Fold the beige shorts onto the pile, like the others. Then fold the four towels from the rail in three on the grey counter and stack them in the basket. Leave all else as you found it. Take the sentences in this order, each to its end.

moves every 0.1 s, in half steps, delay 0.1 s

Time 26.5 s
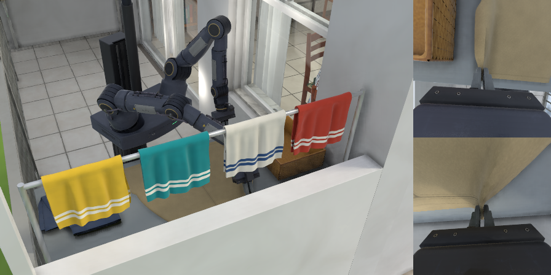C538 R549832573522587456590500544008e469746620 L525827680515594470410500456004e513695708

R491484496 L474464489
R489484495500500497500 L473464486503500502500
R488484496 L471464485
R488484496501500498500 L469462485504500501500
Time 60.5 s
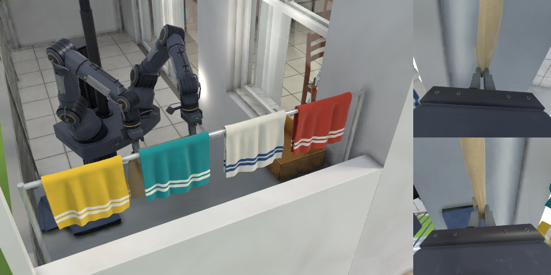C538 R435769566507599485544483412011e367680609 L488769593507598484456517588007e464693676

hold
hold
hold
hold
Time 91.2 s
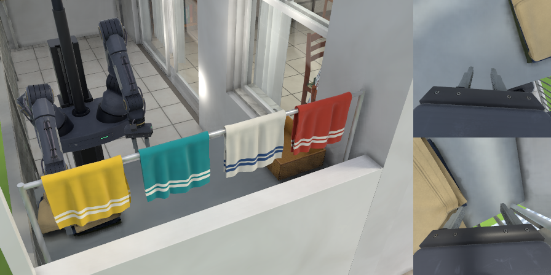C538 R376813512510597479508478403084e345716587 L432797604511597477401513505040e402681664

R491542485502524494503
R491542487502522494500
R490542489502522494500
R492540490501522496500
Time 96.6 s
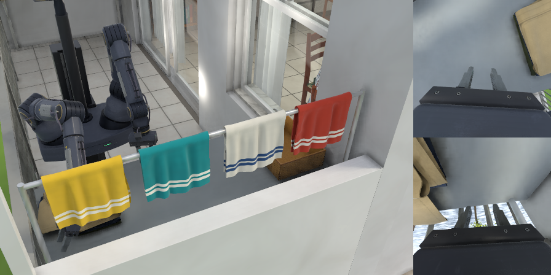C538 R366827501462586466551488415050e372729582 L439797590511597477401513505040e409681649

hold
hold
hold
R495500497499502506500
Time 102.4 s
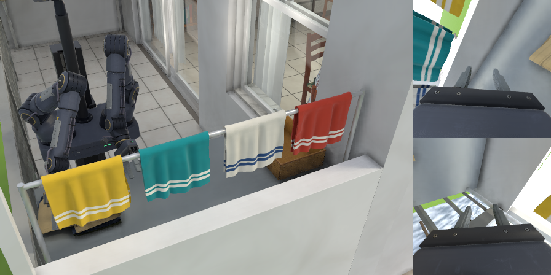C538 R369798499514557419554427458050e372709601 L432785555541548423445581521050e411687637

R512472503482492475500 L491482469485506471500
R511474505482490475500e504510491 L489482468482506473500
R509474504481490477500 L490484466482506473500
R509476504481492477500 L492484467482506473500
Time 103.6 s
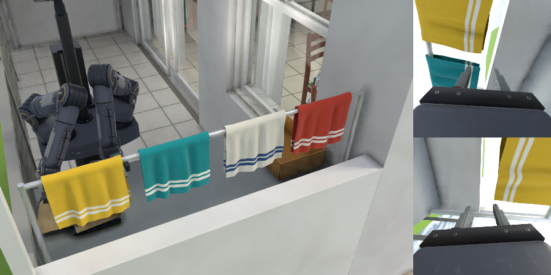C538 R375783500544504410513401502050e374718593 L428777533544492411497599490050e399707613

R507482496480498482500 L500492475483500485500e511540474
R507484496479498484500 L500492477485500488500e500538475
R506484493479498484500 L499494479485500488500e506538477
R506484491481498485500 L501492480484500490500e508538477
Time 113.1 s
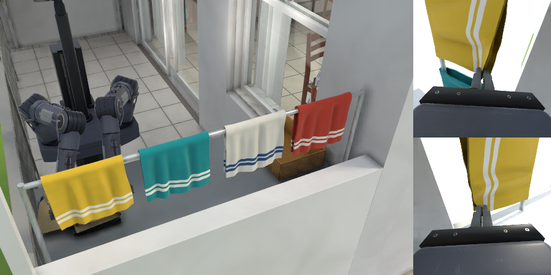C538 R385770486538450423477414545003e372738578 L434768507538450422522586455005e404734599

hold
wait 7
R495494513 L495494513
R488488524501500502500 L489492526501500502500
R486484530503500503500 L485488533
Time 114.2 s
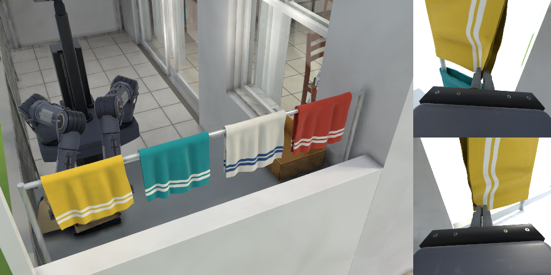C538 R385770486538450423477414545003e373737579 L433768508538450422523587455005e404733599

R486482531 L485486535501498502500
R486480531502500500500e506476518 L484484537503498503500
R483480533504500501500e505474520 L482484537504500501500
R483476535504500501500e503468521 L484480539504500501500
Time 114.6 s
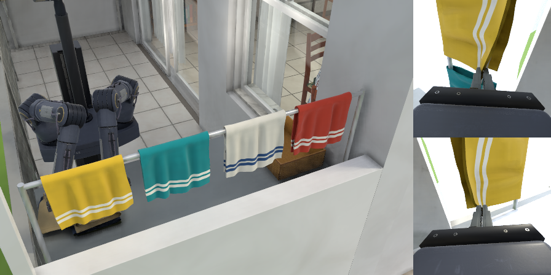C538 R381766493539452421479412543003e373729583 L429765516540453421521588458005e402724602

R485476535503500503500 L484478539
R485472535503500503500 L484476539503500503500
R484470537 L484476537503500503500
R482468537504500501500 L484472537503500503500
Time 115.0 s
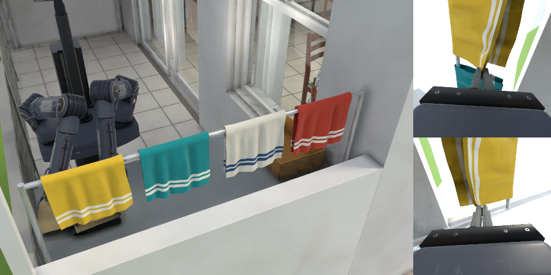C538 R378762500540455420480410540003e373723587 L426762523540455420520589460005e400718606

R485468535 L484470539503500503500
R487466536503500503500e495462534 L486468540504500501500
R487464534503500503500e495462536 L489468536504500501500
R489462534504500501500 L491464535503500503500
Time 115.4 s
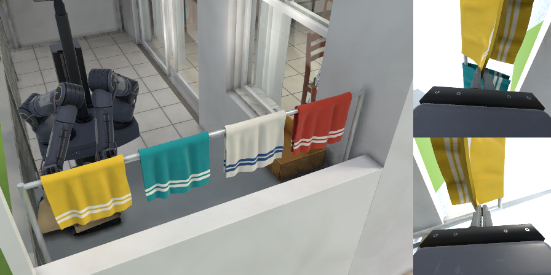C538 R375754508541459419482409537003e371712595 L423755532541458419519591463005e399706613

R489462534504502501500 L489462534503500503500
R489462534503500503500 L490462532503500503500
R490462532503500503500 L490462532503500503500
R491464529504500501500e484462539 L493462529506500501500
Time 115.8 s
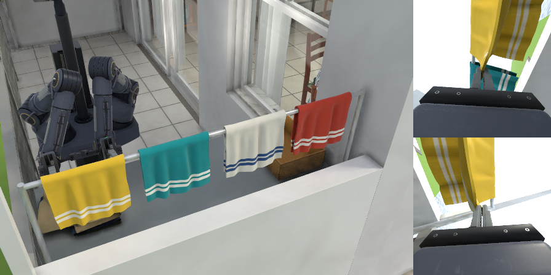C538 R372746515541462417483408534003e367702603 L420747539541461418517592465005e399697622

R493464527504500501500 L493462527
R496464526 L496464526503500503500e515468539
R496466524502500500500 L495464521503500503500e517470539
R495468521501500502500 L497466520
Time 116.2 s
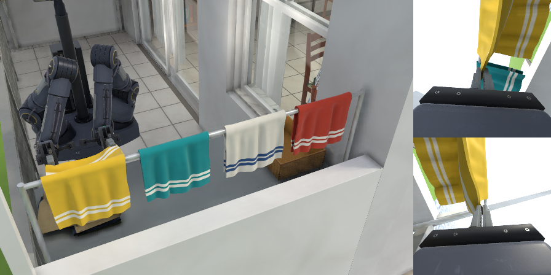C538 R371740520541464416484407532003e364696610 L419740544542464416516593468005e401692629

R495472519501500502500 L496472517502500500500
R497482512502500500500 L497482512
L499492504502500500500
hold
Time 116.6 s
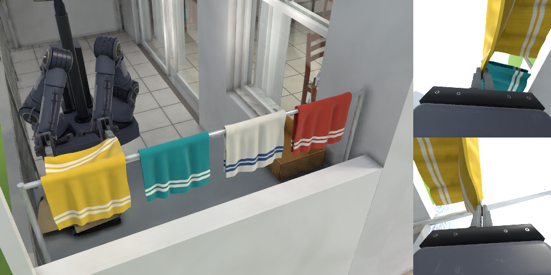C538 R370734523542466416485406531003e359690616 L418734547542466416515594469005e403687636

hold
hold
hold
hold
Re480490491
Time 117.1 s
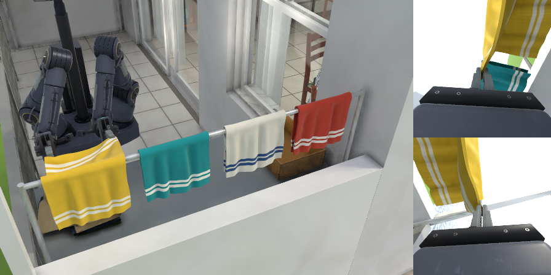C538 R370734523542466416485406531003e359691616 L418734547542466416515594469005e403687636

Re450478477
Re436474469
Re432476466
Re434482467
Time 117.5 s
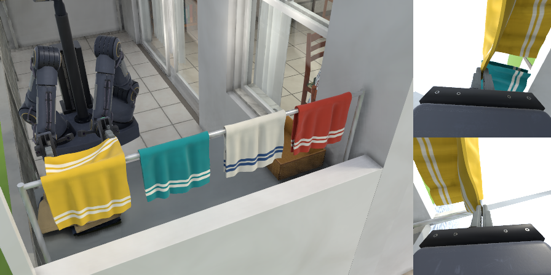C538 R370735523541466416485406531003e347686610 L418734547542466416515594469005e403687636

Re436486469
Re440490470
R499492506e449492481 L499494506
R498486514e463488501 L498488514
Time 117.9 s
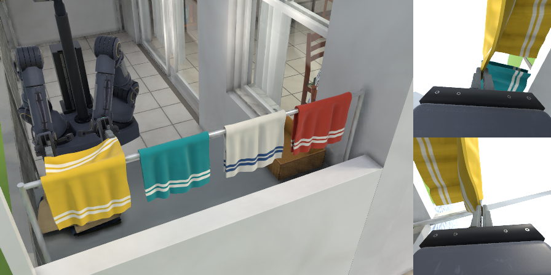C538 R370734523541466416485406531003e334683604 L418734547542466416515594469005e403687636

R498480522 L498480522
R500476525 L500476525
R500474525 L500474525
R497474526 L497474526
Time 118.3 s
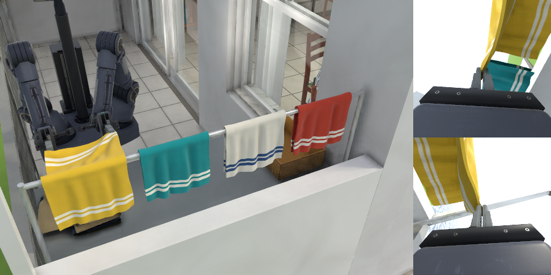C538 R370730527542466416485406530003e329681607 L418730551542466416515594470005e404684640

R497472528 L497474528
R498470531 L498472531
R498468531 L498470532
R498468532 L500470533
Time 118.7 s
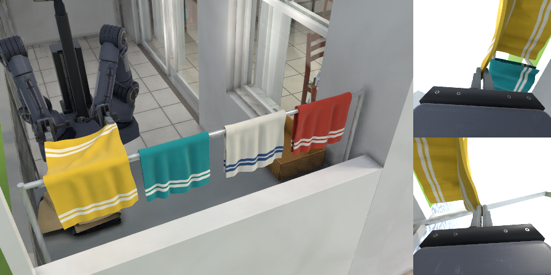C538 R369724533542466416485406530003e320678613 L418724557542466416515594470005e407681648

R497468534 L500468533
R499468535 L497468534
R499468535498500500500 L497468536
R497468536 L499468537
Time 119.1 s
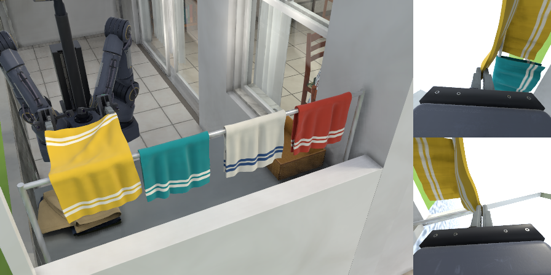C538 R369718540542466416485406530003e307677619 L417718564542466416515594470005e410678658

R496466538 L499468537
R498466539 L496468538
R498468539 L498468539
R498468539 L498468539
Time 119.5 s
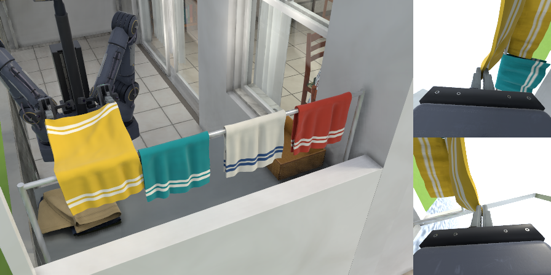C538 R368711547541466416485406531003e293679622 L417711571542466416515594470005e416676670

R498466539 L498468539
R498468539 L498470539
R498470539 L498472539
R498470539 L498472539
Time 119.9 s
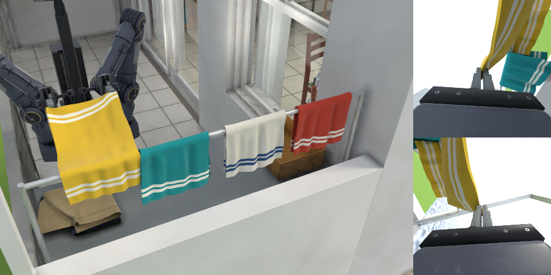C538 R368704556541466416485406531003e278684621 L416704580542466416515594469005e424678684

R498472539 L498472539
R499472537 L499472537
R499474535 L499474535
R497474534e479516486 L499476535
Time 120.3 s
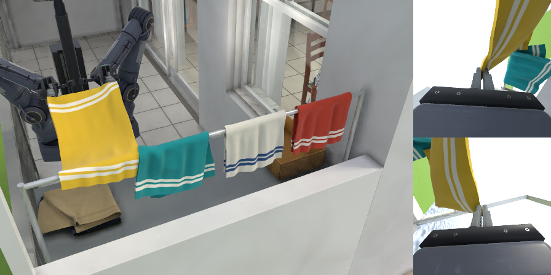C538 R368698564542466416485406530003e272687620 L416698588542466416515594469005e431681694

R497474534 L499476535
R500476533 L500478533
R500478531498500500500 L498480531
R498480531 L499480529
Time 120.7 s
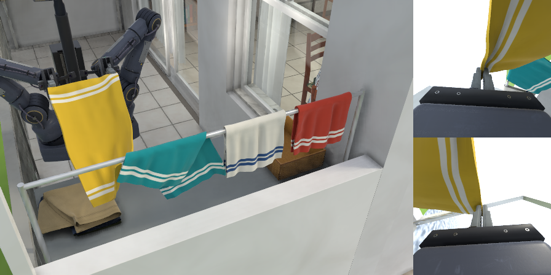C538 R368693571542466416485406531003e269690618 L416693595542466416515594469005e438685701

R497482526 L499480527
R499482527 L499482527
R501486521 L499488520
R499494510 L499494510
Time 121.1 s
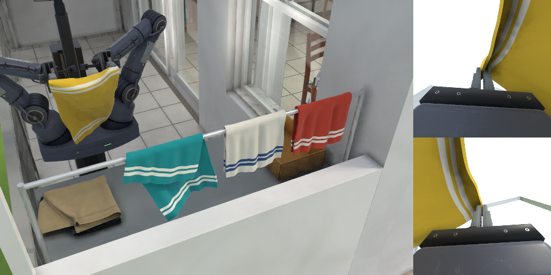C538 R367689577542465416485406531003e268691617 L416690600542466416515594469005e442689705

L500498502
hold
hold
hold
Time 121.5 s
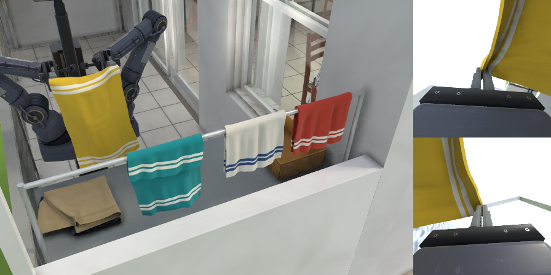C538 R367689577542465416485406531003e268691617 L416690601542465416515594469005e442689705

hold
hold
hold
hold
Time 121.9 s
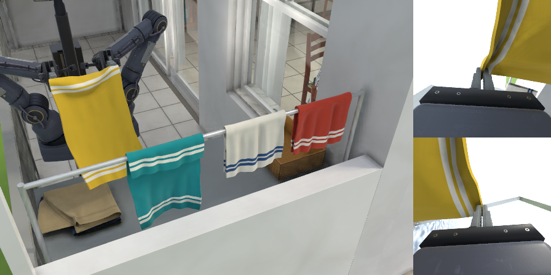C538 R367690577542465416485406531003e268691617 L416690601542465416515594469005e442689705

B500503500
B500510500
B500519500
B499528500
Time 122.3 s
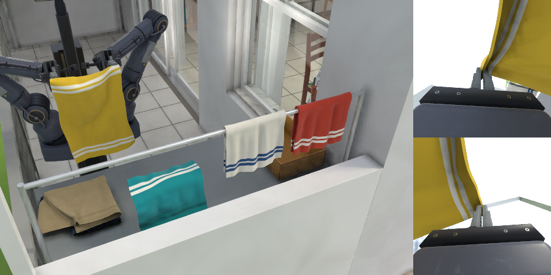C538 R369690577542465416485406531003e269691617 L417689601542465416516594469005e444689706

B499536500
B498543501
R501498502 B498550501
B498556500
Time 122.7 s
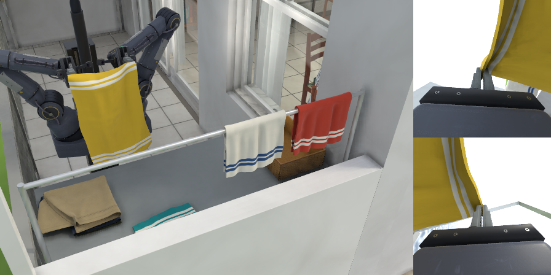C538 R387690587542465416485406531003e288691627 L435690611542466416516594469005e462689716

B499561500
B498565501
B498568501
B498571501
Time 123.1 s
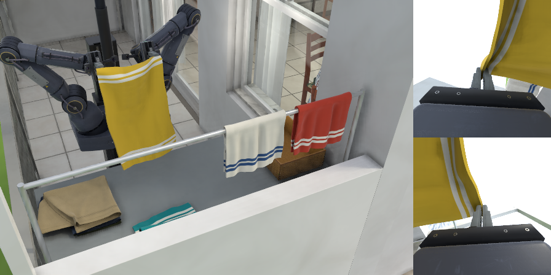C538 R412689600542465416485406531003e312691640 L460690624542465416516594469005e486689729

B498569500
B498569500
B498569501
B498565501
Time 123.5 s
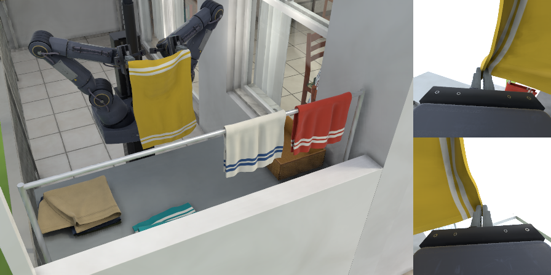C538 R435689613542465416485406531003e332691651 L484690637542465416516594469005e506689740

B498560500
B498554500
B498548501
B499542501
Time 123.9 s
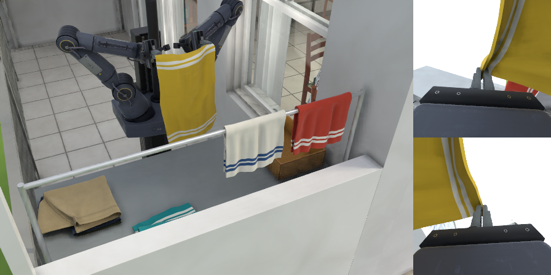C538 R460689626542465416485406531003e360691665 L508690650542465416515594469005e534689755

B499534500
B499525500
B500517500
hold
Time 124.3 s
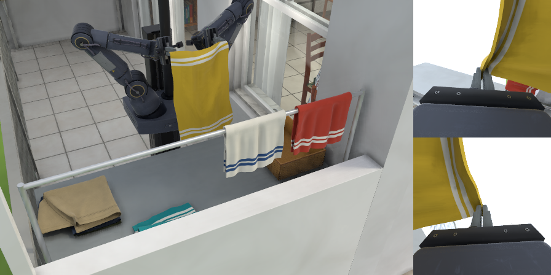C538 R471689632542465416485406531003e370691671 L519690656542465416515594469005e544689761

hold
hold
hold
hold
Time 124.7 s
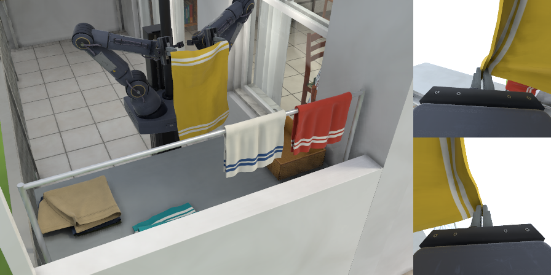C538 R470689631542465416485406531003e371691671 L519690656542465416516594469005e545689761

hold
hold
hold
R504502491 L506502491
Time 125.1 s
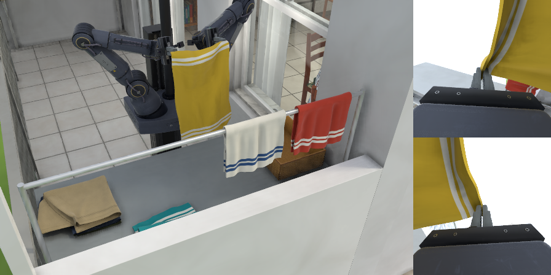C538 R471689631542465416485406531003e371691671 L519690656542465416516594469005e545689761

R511506480 L513506481
R515508473 L515508473
R516508471502500501500 L518508472502500501500
R516508469 L518508472
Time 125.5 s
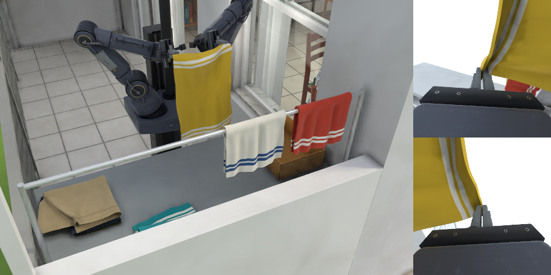C538 R473691627542466416485406531003e373689672 L522691651543466416516594469005e543687759

R516510469502500501500 L518510470504502501500
R517512467503500503500 L519510466
R519512466503500503500 L522510464503500503500
R518512461504500501500 L520512464505500503500
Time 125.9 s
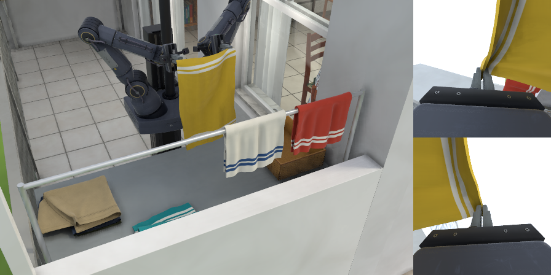C538 R478693618543468415486405529003e380685674 L527693643542468415514595471005e538684756

R518512461504500501500 L522512462505500503500
R521512460505500503500 L523512460505500503500
R521514460507500504500 L523514460506500502500
R521514458507500504500 L523516460508502502500
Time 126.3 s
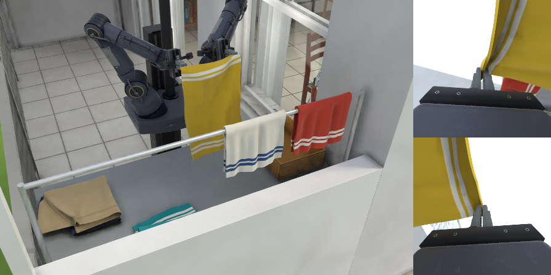C538 R482696609543472414488404525003e387681676 L532696634543472414513596475005e534681750

R521514458507500504500 L523514459507500504500
R521516458507500504500 L524514457507500504500
R522516456507500504500 L522516456509500504500
R522516454509500504500 L524516457509500504500
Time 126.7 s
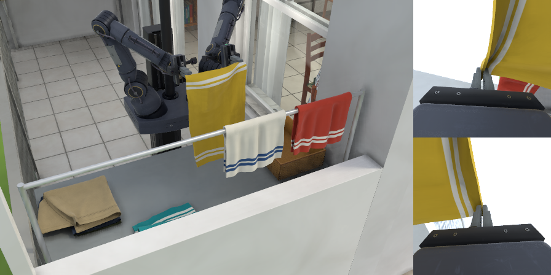C538 R488700599544478413491402520003e396678676 L537700624544478413510598481005e531679744

R522516456509500504500 L522514456509500504500
R522516454511500505500 L523516452511500505500
R523518452513500505500 L523518452513500507500
R524522448516500508500e548494498 L526522449516500508500
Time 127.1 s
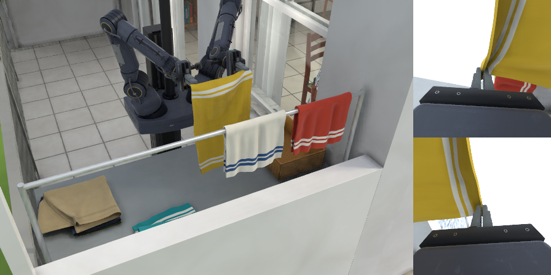C538 R492703590544486411494401513003e403677675 L542703615544486411506599487005e528678738

R524522448518500509500 L524522448518502509500
R525520451520500509500 L525522451520500509500
R523522452520500509500 L523522452522500512500e479498463
R519520459520500511500 L521520460522500512500
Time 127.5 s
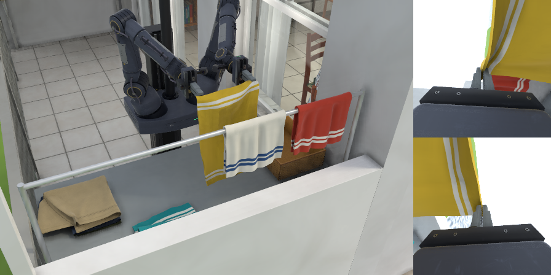C538 R499709577544504410501400497002e416676674 L549709602545504411498600503005e524677727

R515518465522500512500 L517518465522500510500
R513514474520500509500 L513514474522500510500
R499498504498500499500 L499498504500500500500
R492490516 L492490516
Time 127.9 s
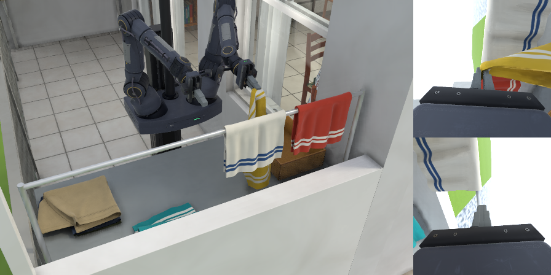C538 R501712572543515411507401487000e421676674 L551712596544515412493599514004e521677723

hold
hold
L500500500
hold
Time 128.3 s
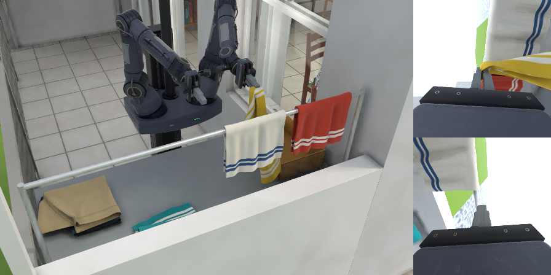C538 R500711573544512411506401489000e420676674 L551711598544513411494599511004e521677724

hold
hold
hold
hold
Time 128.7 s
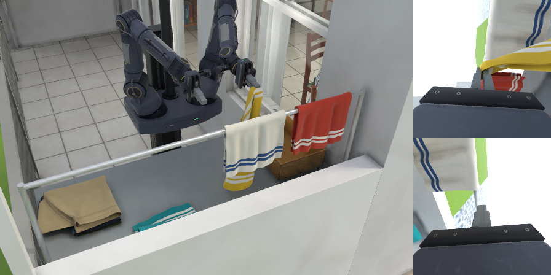C538 R500711573544512411506401489000e420676674 L550711598544513411494599511004e521677724

hold
hold
hold
hold
